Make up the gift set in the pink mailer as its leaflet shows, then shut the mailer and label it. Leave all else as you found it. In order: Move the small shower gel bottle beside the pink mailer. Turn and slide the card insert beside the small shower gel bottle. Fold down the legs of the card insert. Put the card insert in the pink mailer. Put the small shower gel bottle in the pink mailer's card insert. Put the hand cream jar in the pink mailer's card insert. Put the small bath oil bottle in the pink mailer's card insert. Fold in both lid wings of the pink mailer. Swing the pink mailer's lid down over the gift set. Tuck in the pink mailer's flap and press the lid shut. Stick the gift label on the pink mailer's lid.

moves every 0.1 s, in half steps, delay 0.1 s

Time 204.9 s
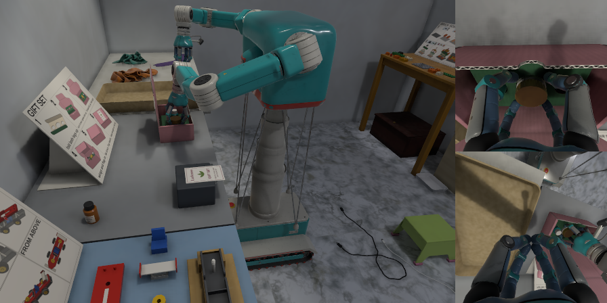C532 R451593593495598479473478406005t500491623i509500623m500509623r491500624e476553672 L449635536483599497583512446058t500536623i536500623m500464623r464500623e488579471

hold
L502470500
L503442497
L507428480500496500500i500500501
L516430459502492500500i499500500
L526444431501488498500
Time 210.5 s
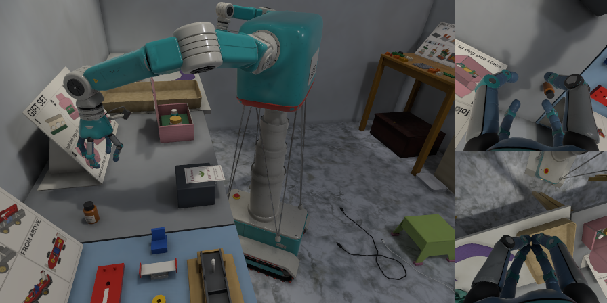C532 R493593642484598485424478439005t500491623i509500623m500509623r491500624e558553692 L411610429500600500599500489059t500536623i536500623m500464623r464500623e482534421

R500496498 B503477486
L505496497
hold
hold
hold
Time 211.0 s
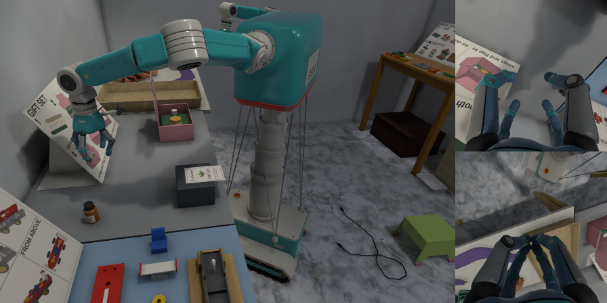C532 R494593643484598486423478440005t500491623i509500623m500509623r491500624e561553692 L409610431500600501599500487059t500536623i536500623m500464623r464500623e478533423

hold
L504504476t500504500i504500500m500496500r496500500 B500500500
L506512451
L510518425
L510522411500498500500t500501500
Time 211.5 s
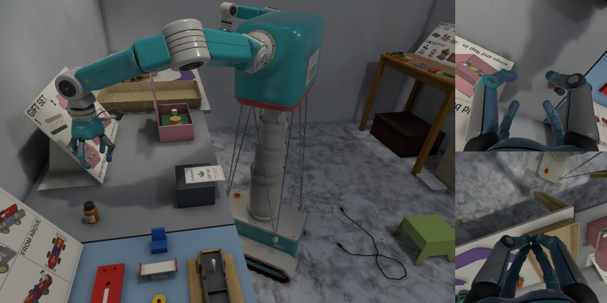C532 R494593643484598486423478440005t500491623i509500623m500509623r491500624e561553692 L411613422500600501599500488065t500540623i539500623m500461623r461500623e479534422

L510524409
L509522413498498500500
L507516430
L506510451
L504504474
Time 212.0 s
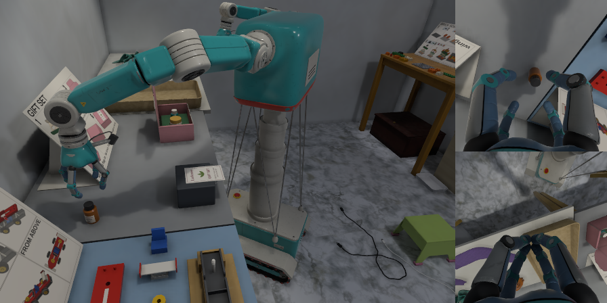C532 R494593643484598486423478440005t500491623i509500623m500509623r491500624e561553692 L413619402500600500599500489066t500540623i539500623m500460623r461500623e478540421

hold
hold
L502496500
L501500498t500496500i496500500m500504500r504500500
L498524499t500495500i495500500m500505500r505500500
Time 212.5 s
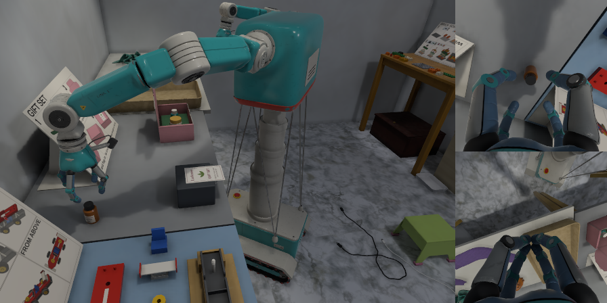C532 R494593643484598486423478440005t500491623i509500623m500509623r491500624e561553692 L413620401500600500599500489065t500539623i539500623m500461623r461500623e478540421

L495548497t500499500i499500500m500502500r502500500
L496558499t500495500i493500499m500508499r507500499
L498550499t500500501i499500500m500501500r501500500
L500530500t500495499i493500499m500507499r507500499
Lt500501500i501500500m500498500r499500500
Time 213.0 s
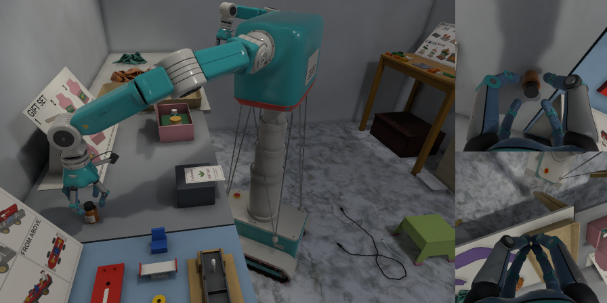C532 R494593643484598486423478440005t500491623i509500623m500509623r491500624e561553692 L412633400500600500599500489052t500533623i532500622m500468623r468500623e475550421

hold
Li503500501
Lt500496500i497500500m500504500r504500500
Lt500495500i496500500m500504500r504500500
Lt500495500i495500500m500504500r504500500
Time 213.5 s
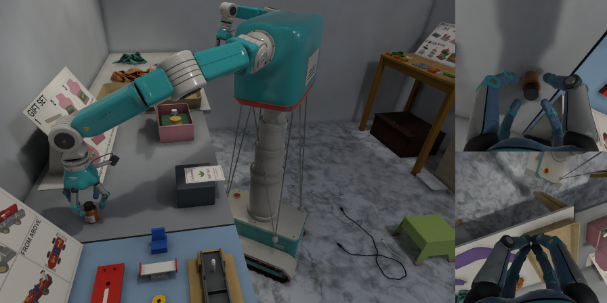C532 R494593643484598486423478440005t500491623i509500623m500509623r491500624e561553692 L412632400500600500599500489050t500532623i532500623m500468623r469500623e475550421

Lt500495500i496500500m500504500r504500500
Lt500495500i496500500m500504500r504500500
Lt500495500i496500500m500504500r504500500
Lt500495500i496500500m500504500r504500500
L504496499t500495500i496500500m500504500r504500500
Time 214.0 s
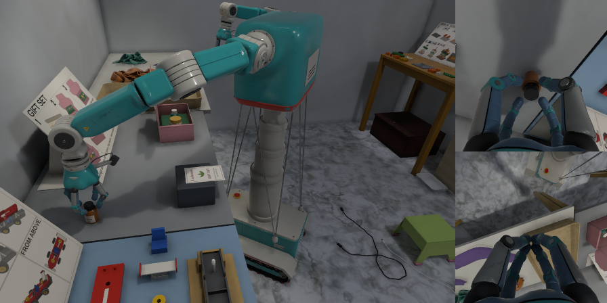C532 R494593643484598486423478440005t500491623i509500623m500509623r491500624e561553692 L412632401500600500599500489035t500523623i525500623m500474623r475500623e475550421

Lt500495500i496500500m500504500r504500500
Lt500495500i496500500m500504500r504500500
L500498500t500495500i496500500m500504500r504500500
Lt500495500i496500500m500504500r504500500
Lt500495500i496500500m500504500r504500500
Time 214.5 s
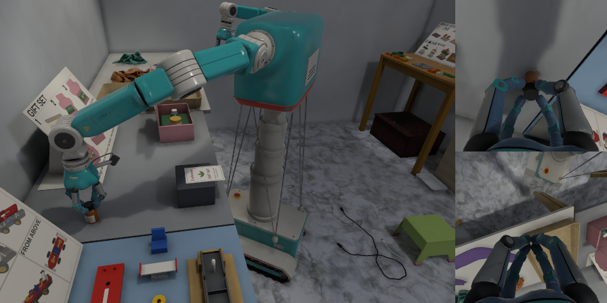C532 R494593643484598486423478440005t500491623i509500623m500509623r491500624e561553692 L412632400500600500599500489023t500516623i520500623m500479623r480500623e476550421

Lt500495500i496500500m500504500r504500500
Lt500500499i496500500m500499500r505500500
Lt500501499i496500500r499500500
Li495500500m500500499
Lt500497499i497500499m500504499r505500498
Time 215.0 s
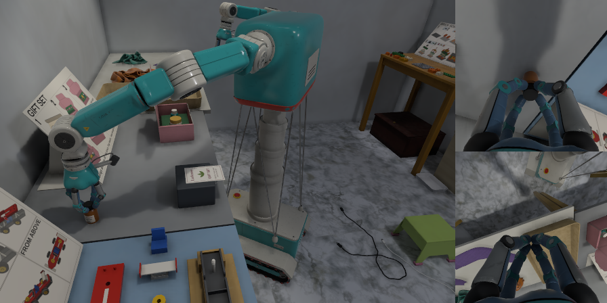C532 R494593643484598486423478440005t500491623i509500623m500509623r491500624e561553692 L412632400500600500599500489023t500516623i516500623m500479623r481500623e476550421

Lt500493497i492500495m500510496r512500495
Lt500492497i491500495m500511496r513500495
Lt500492496i490500494m500512495r513500494e495494503
Lt500493497i490500495e491486506
hold
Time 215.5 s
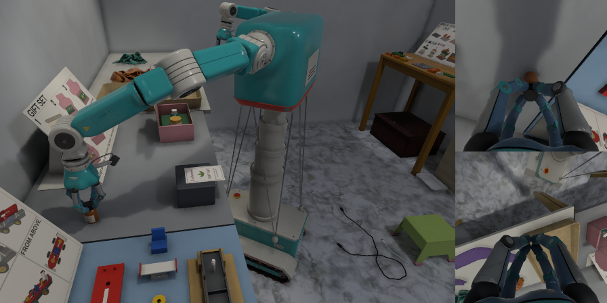C532 R494593643484598486423478440005t500491623i509500623m500509623r491500624e561553692 L412632401500600500599500489019t500513622i514500622m500481623r482500623e475549422

Le491488506
hold
Le489488507
L501496498
Le490486509
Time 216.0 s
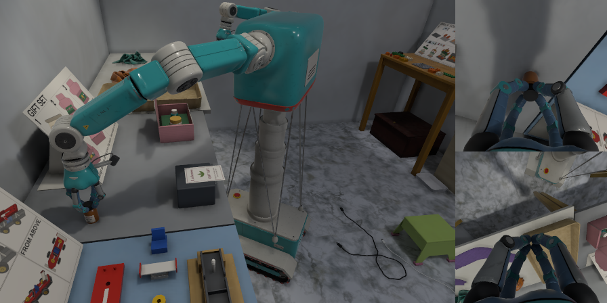C532 R494593643484598486423478440005t500491623i509500623m500509623r491500624e561553692 L412632401500600500599500489019t500513623i514500622m500481623r482500623e473546423

hold
Le492488508
L504496499
L500490500
L502482500i491500496m501512495
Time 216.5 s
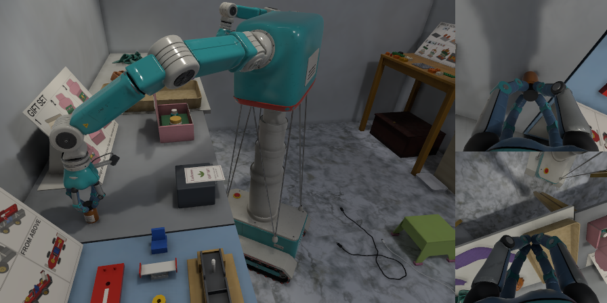C532 R494593643484598486423478440005t500491623i509500623m500509623r491500624e561553692 L412632401500600500599500489019t500513623i514500622m500481623r482500623e471543425

L502470500
L504452507500502500500
L508438523500504500500
L516426545500510500500
L524420568500516500500
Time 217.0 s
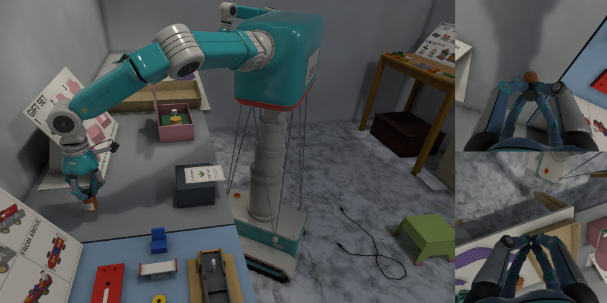C532 R494593643484598486423479440005t500491623i509500623m500509623r491500624e561553692 L414619406500600500599500485019t500513623i515500622m500481623r482500623e477534423

L529418579502518500500
L530420583502518500500t500491496i490500495m501513494r515500493
L529422581500520500500t500490495i488500494m501515493r516500492
L529422581500520500500t500489494i487500493m501517492r518500491
L529420581501520498500m501517491
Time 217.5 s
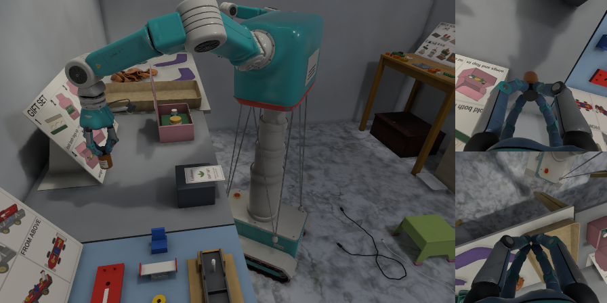C532 R494593643484598486423478440005t500491623i509500623m500509623r491500624e561553692 L421599427499600499595501468018t500513622i514500622m500481623r483500623e490521421

L530420583501520498500t500491495i489499495m501515493r516499493
L530420583502520500500t500490495i487499494m501517492r517499492
L527420582502518500500i487499494m501517492e516496498
L529420581502518500500i487499494m502517492r518499491e507504496
L529422581500520500500i487499494m502517492r518499491e496504499
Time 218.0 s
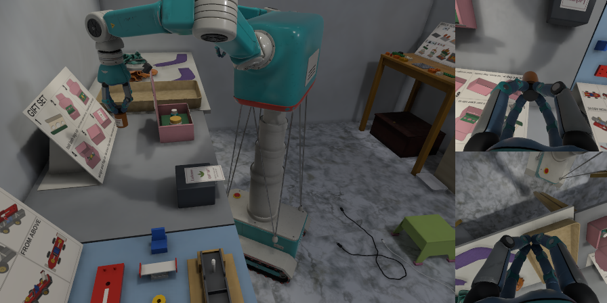C532 R494593643484598486423478440005t500491623i509500623m500509623r491500624e561553692 L429576452499600500586501450018t500513623i514500622m500481623r483500623e495518421

L527422582500520498500t500490494i487499493m502517491r518499491
L528424584501518498500t500491495i490499495m502515493r515499493
L531436587502520500500t500493496i491499496m502513494r513499494
L534454592502520500500i491499496m502513494r514499493
L534492599500520500500i492499496m502512494r513499494
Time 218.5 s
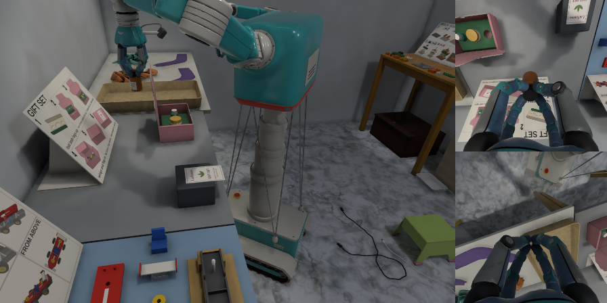C532 R494593643484598486423478440005t500491623i509500623m500509623r491500624e561553692 L437560476499600500576500435019t500513622i515500623m500481623r483500623e487520423

L534526601500520500500i492499496m502512494r513499494
L534544599502520500500i492499496m502513494r513499494
L534548599502520500500i491499496m502514494r514499494
L533548597500520500500i491499496m502514494r513499494
L536550598500520498500i492499496m502513494r513499494
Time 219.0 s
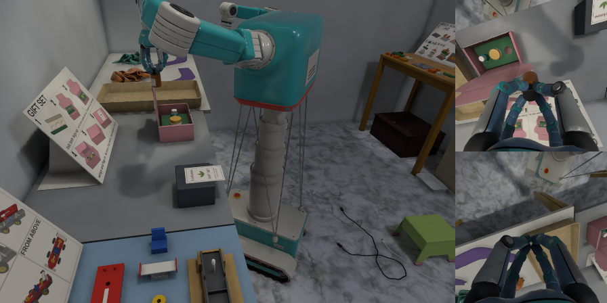C532 R494593643484598486423478440005t500491623i509500623m500509623r491500624e561553692 L446573502500600499562500422019t500513622i515500623m500481623r483500623e467529431

L536550598501518498500i492499496m502513494r513499494e415544571
L536548598502518500500i492499496m502513494r513499494e422538582
L535546596502520501500i491499496m502514494r514499494
L535546596500520500500i492499496m502513494r513499494
L533548595500518500500t501492496i490499496m502515493r514499493
